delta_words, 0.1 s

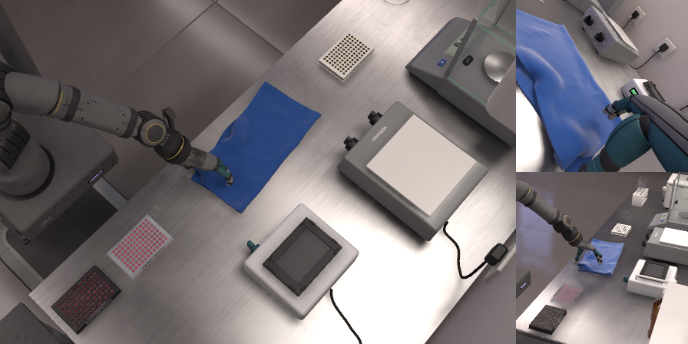R -100 1357 577, 4 100 -1, 96 -4 -28, 81, tips 12 -13 102, 18 91 104, 3 92 104. Camera 2295, 1 92 39, 100 -1 0

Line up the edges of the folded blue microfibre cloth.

R right 15 down 5 near 6 ccw 8 tipright 1t500500500i500500500m500500500
